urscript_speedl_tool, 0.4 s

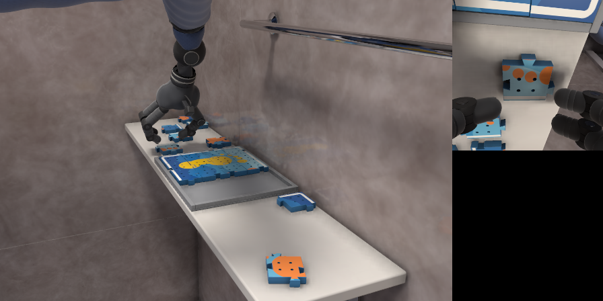R -156 364 1160, -27 91 32, -90 -11 -43, 53, tips 0 -38 162, 15 36 163, -15 37 164. Base. Camera 403, 0 33 94, 100 0 0

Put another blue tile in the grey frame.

speedl(in_tool([0.013, -0.003, 0.024, -0.02, 0.00, -0.04]), a=5)
rq_move(167)
set_thumb([0.000, 0.000, 0.000])
set_index([0.000, 0.000, 0.000])
set_middle([0.000, 0.000, 0.000])
set_base([0.000, 0.000, 0.000])
